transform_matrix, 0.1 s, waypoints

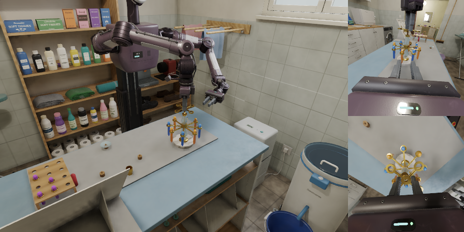R 588 -34 1042, 0 0 -100, -71 71 0, 27. L 536 190 976, 25 -95 -16, -97 -25 0, 25. Base. Camera 1290 -660 1521, -68 54 -49, 62 79 1
right matrix: -0.708 -0.706 0.001 0.588 -0.706 0.708 -0.003 -0.034 0.001 -0.003 -1.000 1.042; gripper: 0.027
left matrix: 0.042 -0.967 0.250 0.536 -0.160 -0.254 -0.954 0.190 0.986 0.000 -0.165 0.976; gripper: 0.025
base: 0.000 0.000 0.000

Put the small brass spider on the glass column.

right matrix: -0.708 -0.706 0.003 0.589 -0.706 0.708 0.002 -0.034 -0.003 -0.001 -1.000 1.042; gripper: 0.018
left matrix: 0.045 -0.964 0.263 0.536 -0.162 -0.266 -0.950 0.190 0.986 0.000 -0.168 0.976
base: 0.000 -0.001 -0.001
